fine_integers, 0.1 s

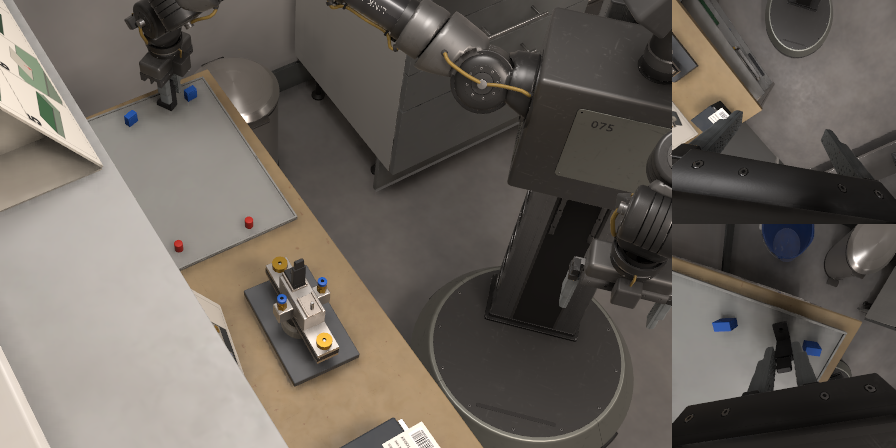R 18 -845 52, 0 1 -100, -98 22 0, 23. L 457 -20 342, 0 0 -100, 0 100 0, 110. Base. Camera 1225 -267 1502, -56 -11 -82, -25 97 5
1755,-84528,5172,-19632,24497,77,2328,45699,-1983,34220,6,-31411,-12,11000,0,0,0

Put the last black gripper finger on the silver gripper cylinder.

1753,-84517,5190,-19634,24502,67,991,45701,-1981,34218,6,-31412,-8,11000,2,9,3
